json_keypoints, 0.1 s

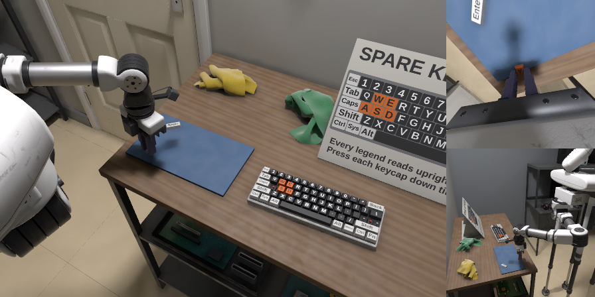R 579 82 869, -7 2 -100, -26 -97 0, 15. Base. Camera 131 -406 1571, 56 34 -75, 46 -88 -5
{"arm": {"points": [587.5, 79.5, 989.0, 583.8, 98.6, 869.3, 574.8, 64.6, 869.3]}, "base": [0.0, 0.0, 0.000]}

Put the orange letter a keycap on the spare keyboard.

{"arm": {"points": [591.4, 42.3, 1000.9, 593.1, 60.6, 881.1, 575.4, 32.8, 881.2]}, "base": [-0.1, 0.0, 0.000]}
